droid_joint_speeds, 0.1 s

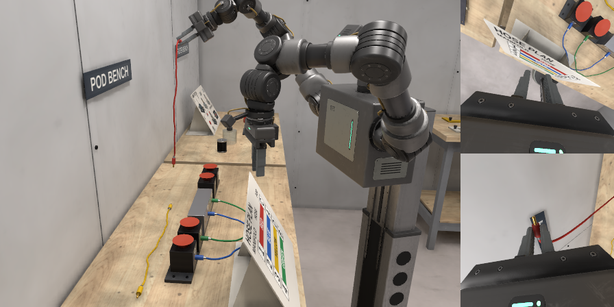R joints 154 42 -116 82 -76 0 51, 618 -434 649, 83 -17 -53, -50 19 -85, 13. L joints 141 30 -128 99 -76 40 -32, 509 293 375, 0 0 -100, -2 -100 0, 28. Torso joints 830. Base. Camera 778 1171 733, -21 -92 -33, -98 22 0

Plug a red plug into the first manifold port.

[0.01, -0.02, 0.01, 0.00, -0.01, 0.00, 0.01, 1.00, 0.01, 0.03, -0.01, 0.01, 0.00, -0.01, -0.02, 0.74, 0.000, 0.000, 0.000, -0.47]
